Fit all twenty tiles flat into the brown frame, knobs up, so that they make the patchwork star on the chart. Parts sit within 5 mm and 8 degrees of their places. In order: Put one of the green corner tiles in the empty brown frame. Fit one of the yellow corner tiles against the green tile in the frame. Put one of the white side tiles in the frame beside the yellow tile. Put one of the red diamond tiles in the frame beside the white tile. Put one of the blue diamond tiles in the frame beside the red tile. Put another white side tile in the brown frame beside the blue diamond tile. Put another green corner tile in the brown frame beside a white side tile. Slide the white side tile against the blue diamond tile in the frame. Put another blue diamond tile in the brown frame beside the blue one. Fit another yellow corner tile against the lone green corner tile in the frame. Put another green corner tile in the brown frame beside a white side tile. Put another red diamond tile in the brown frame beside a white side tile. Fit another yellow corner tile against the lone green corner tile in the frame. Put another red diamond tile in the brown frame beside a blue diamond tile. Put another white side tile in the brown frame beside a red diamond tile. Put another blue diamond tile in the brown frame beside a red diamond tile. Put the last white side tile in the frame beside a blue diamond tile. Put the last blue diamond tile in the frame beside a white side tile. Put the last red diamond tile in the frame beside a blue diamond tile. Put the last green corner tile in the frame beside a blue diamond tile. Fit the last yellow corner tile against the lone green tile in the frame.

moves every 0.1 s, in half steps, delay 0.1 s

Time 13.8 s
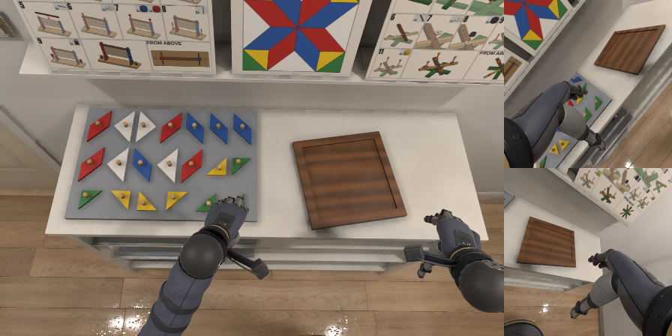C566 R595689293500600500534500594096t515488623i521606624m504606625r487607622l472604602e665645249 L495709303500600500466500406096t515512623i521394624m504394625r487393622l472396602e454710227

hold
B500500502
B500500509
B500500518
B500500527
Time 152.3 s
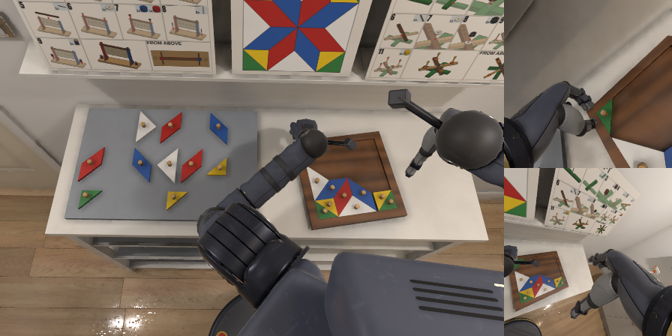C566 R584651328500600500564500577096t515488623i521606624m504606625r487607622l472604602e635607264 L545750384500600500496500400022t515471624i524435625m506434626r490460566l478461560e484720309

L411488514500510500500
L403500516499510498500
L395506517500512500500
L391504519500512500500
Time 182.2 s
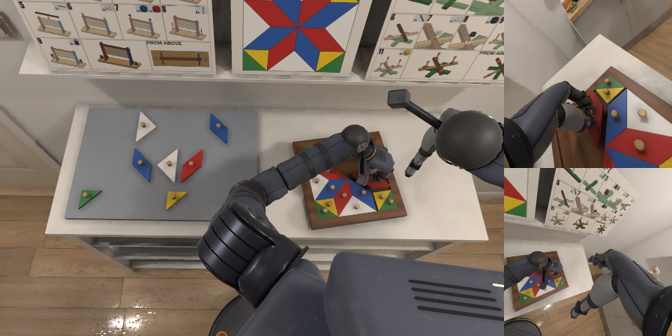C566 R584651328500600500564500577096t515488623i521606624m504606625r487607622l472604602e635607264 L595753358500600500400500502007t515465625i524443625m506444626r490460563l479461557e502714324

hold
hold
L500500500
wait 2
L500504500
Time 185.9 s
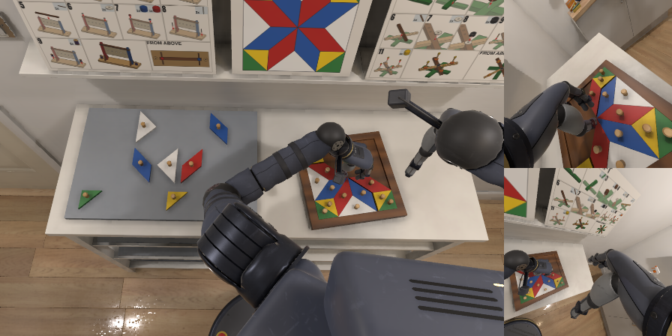C566 R584651328500600500564500577096t515488623i521606624m504606625r487607622l472604602e635607264 L576748358501600501400501499022t515471624i524435625m506435626r490460566l479461559e484714322

L393502506
L393498506498496501500e411474475
L393498509e415470471
L393500509500496500500
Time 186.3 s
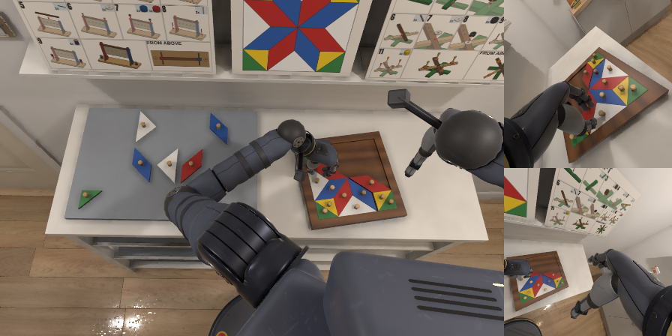C566 R583651328500600500564500577096t515488623i521606624m504606625r487607622l472604602e635607264 L551748360500600500400500496022t515471624i524435625m506435626r490460566l479461559e463709317

L392502510500496500500
L390502509498496501500
L390500509498496501500e439462461
L392498507501496502500e449468454
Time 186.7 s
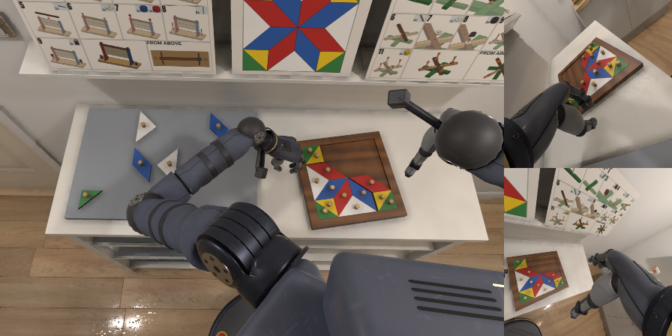C566 R583651328500600500564500577096t515488623i521606624m504606625r487607622l472604602e635607264 L527748362501600500400501493022t515471624i524435625m506435626r490460566l479461559e445700310

L392498507501496502500e458470455
L392502507498496501500e466474458
L392504507498496501500e471478461
L392504507e477482465
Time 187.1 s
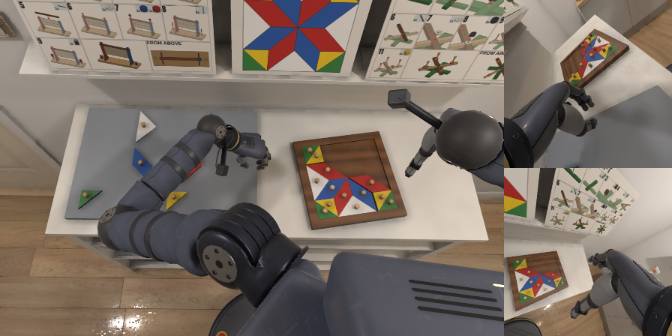C566 R583651328500600500564500577096t515488623i521606624m504606625r487607622l472604602e635607264 L503748364501600500401501490022t515471624i524435625m506435626r490460566l479461559e435693299

L395502507500496503500
L396502506
L395504507498496501500
L392502510498496501500
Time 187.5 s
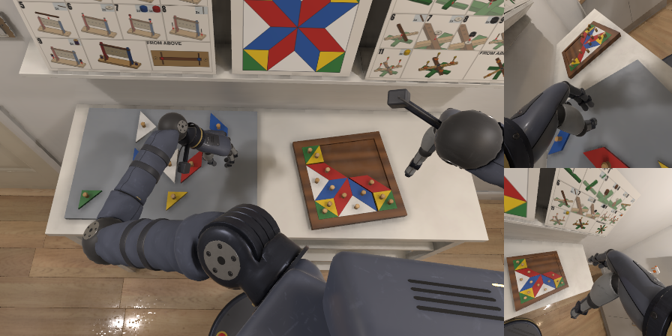C566 R583651328500600500564500577096t515488623i521606624m504606625r487607622l472604602e635607264 L479748366500600500401500487022t515471624i524435625m506435626r490460566l479461559e431689292

L392502510500496500500
L400504508500496500500
L412506506
L432506504500498503500
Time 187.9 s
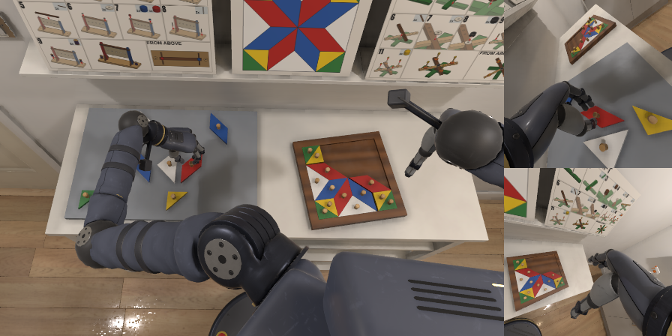C566 R583651328500600500564500577096t515488623i521606624m504606625r487607622l472604602e635607264 L455749368501600500401501484022t515471624i524435625m506435626r490460566l479461559e429687290

L451508505
L471510504
L484510503
L493506501
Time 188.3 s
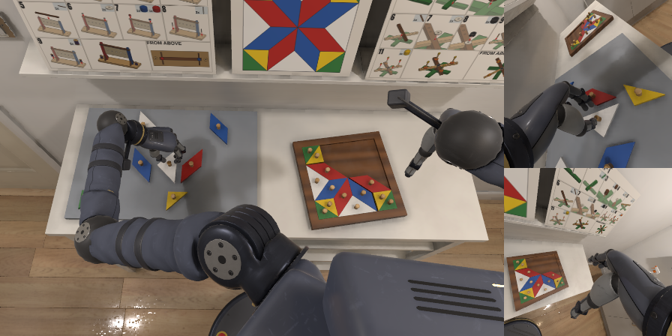C566 R583651328500600500564500577096t515488623i521606624m504606625r487607622l472604602e635607264 L444751369500600500401501483022t515471624i524435625m506435626r490460566l479461559e429686293

L499502498
hold
hold
hold
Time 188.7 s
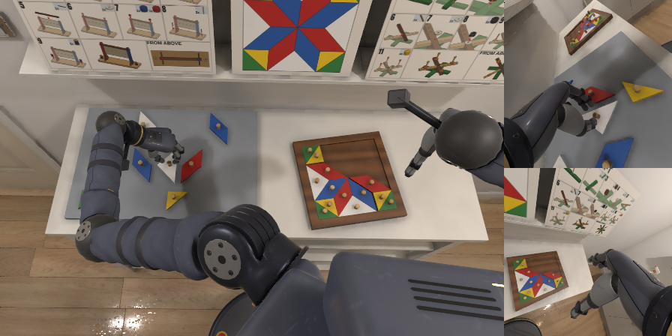C566 R583651328500600500564500577096t515488623i521606624m504606625r487607622l472604602e635607264 L443751369500600500401500483022t515471624i524435625m506435626r490460566l479461559e429686293

L499514496
L498528494t500496500i500504500m500505500
L499528496t500495500i500505500
L502520499i500505500m500506500
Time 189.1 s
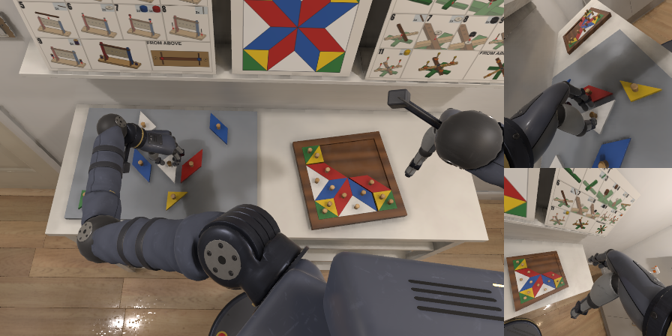C566 R583651328500600500564500577096t515488623i521606624m504606625r487607622l472604602e635607264 L442755368500600500401500483020t515471624i524436625m506436626r490460566l479461559e430688293

Lt500496500i500505500m500506500
L500502500t500496500i500505500m500506500
Lt500496500i500506500m500501500
Lt500501500i500506500m500500499
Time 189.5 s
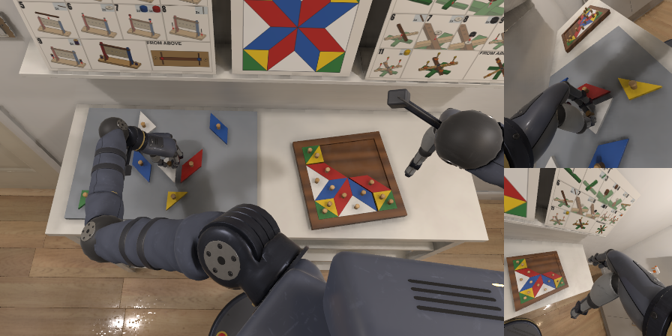C566 R583651328500600500564500577096t515488623i521606624m504606625r487607622l472604602e635607264 L443757368500600500401500483009t515466625i524443626m506442626r490460566l479461559e430689293

Lt500498500m500503499
Lt500496499i499500499m500505498r500500499
L500498500m500504499r500500498l500500498
L500490500t500494498i499500499m500504499r500500497
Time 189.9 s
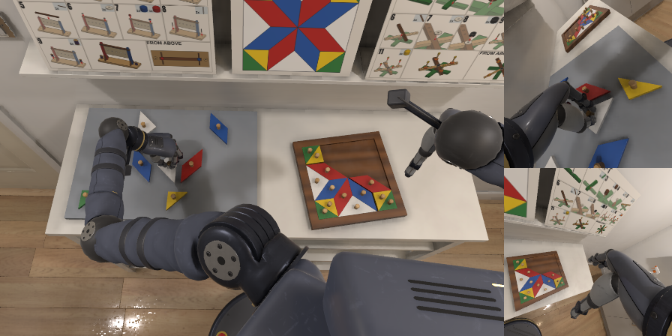C566 R583651328500600500564500577096t515488623i521606624m504606625r487607622l472604602e635607264 L442757368500600500401500483006t515466625i524448626m506443626r490460566l479461559e430689293

L500480500
L503470500t500495499
L508466501500498500500r500499499l501500499e488482492
L520468498
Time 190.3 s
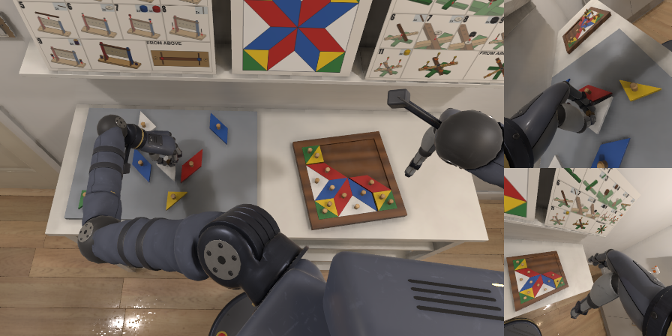C566 R583651328500600500564500577096t515488623i521606624m504606625r487607622l472604602e635607264 L443753368500600500401500483006t515465625i523446625m506443627r490460563l478461557e429687292

L536476498
L558486499
L577492499500498500500
L592496496499496498500
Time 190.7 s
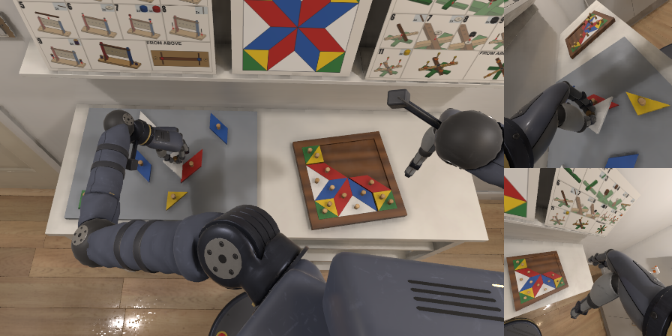C566 R583651328500600500564500577096t515488623i521606624m504606625r487607622l472604602e635607264 L451748368500600500402500482006t515465625i523446625m506443627r490459562l479461556e428686290

L603498492
L608498496502496499500
L610498501
L607502504500498500500
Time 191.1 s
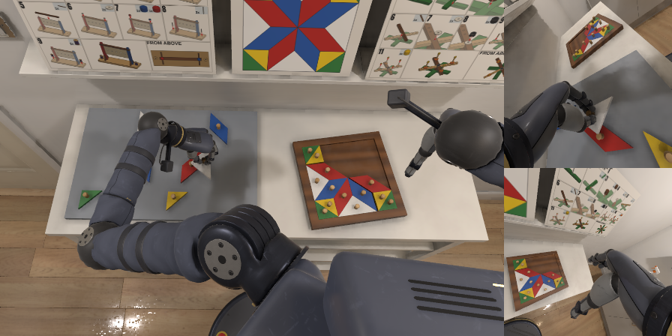C566 R583651328500600500564500577096t515488623i521606624m504606625r487607622l472604602e635607264 L470748367500600500402500480006t515465625i523446625m506443627r490459562l479461556e430689290

L605504504500496500500
L606504502
L608502501502498499500
L609500500502496499500
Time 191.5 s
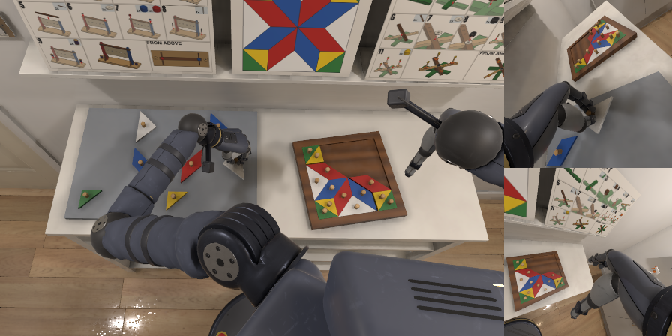C566 R583651328500600500564500577096t515488623i521606624m504606625r487607622l472604602e635607264 L497749368499600500403499477006t515465625i523446625m506443627r490459562l479461556e434693297

L608498498
L606496497500498497500
L606496497500498497500
L605498498500496500500
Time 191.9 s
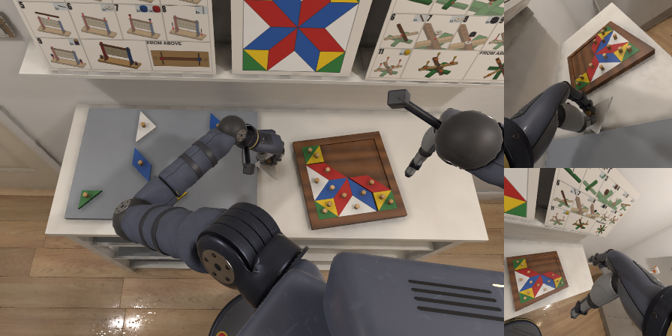C566 R583651328500600500564500577096t515488623i521606624m504606625r487607622l472604602e635607264 L521748367500600500403500475006t515465625i523446625m506443627r490459562l479461556e443699307

L603500499500496500500
L605502501
L605502501502496499500
L606498500
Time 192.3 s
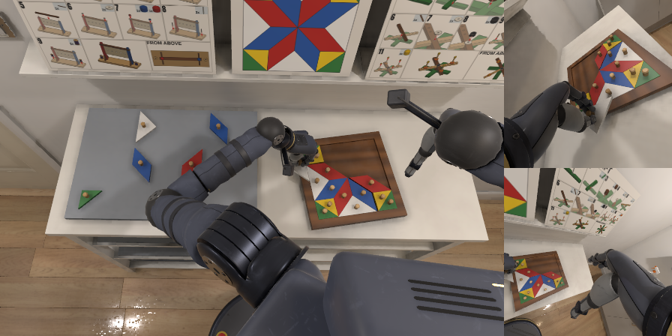C566 R583651328500600500564500577096t515488623i521606624m504606625r487607622l472604602e635607264 L544749367500600499404499473006t515465625i523446625m506443627r490459562l479461556e458707316

L605496498502498499500e594532519
L605496498500496500500
L606500497
L606502497502498499500
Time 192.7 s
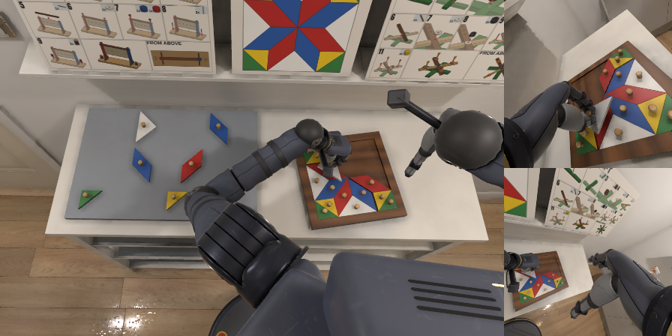C566 R583651328500600500564500577096t515488623i521606624m504606625r487607622l472604602e635607264 L568748367499600500404499471006t515465625i523446625m506443627r490459562l479461556e479714321

L605502498502496499500
L595500499
L584500501502498499500
L567502500
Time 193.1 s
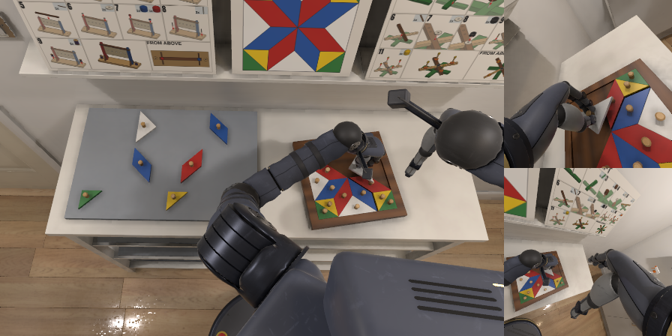C566 R584651328500600500564500577096t515488623i521606624m504606625r487607622l472604602e635607264 L591749367499600500405499469006t515465625i523446625m506443627r490459562l479461556e500715323

L550504499
L531506499
L517512498
L507516499500498500500
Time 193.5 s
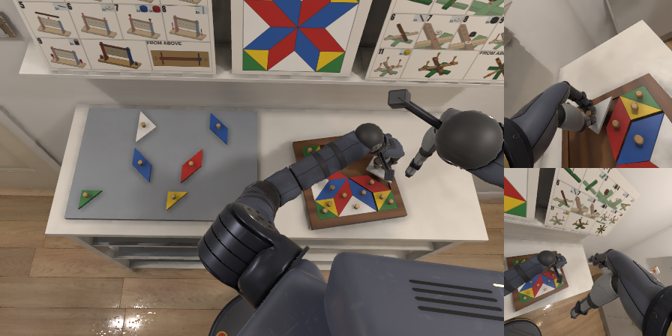C566 R584651328500600500564500577096t515488623i521606624m504606625r487607622l472604602e635607264 L603750367500600500405500468006t515465625i523446625m506443627r490459562l479461556e510713324

L500520500
L500516500
L499512498
L499506498
